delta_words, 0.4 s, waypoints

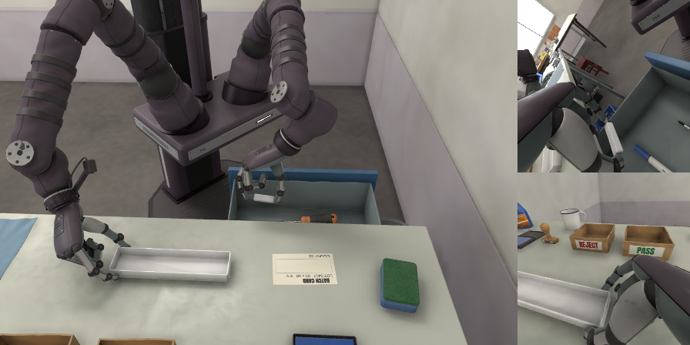R -295 663 508, 62 79 -4, -6 0 -100, 36, tips 15 5 140, 15 76 141, 7 37 65, -9 37 58, -23 36 52. L -3 665 695, -4 97 -24, 98 -1 -21, 38, tips 15 -4 140, 15 -78 141, 7 -35 75, -9 -33 66, -22 -32 59. Camera 1472, -1 65 76, 100 1 0

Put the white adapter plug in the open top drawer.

R right 0 close 15t500508500i500491499m500500501r500500500l500500500 L right 29 down 107 away 28 tipaway 3 cw 1 close 3t500497500i500503500m500500500r500500500l500500501
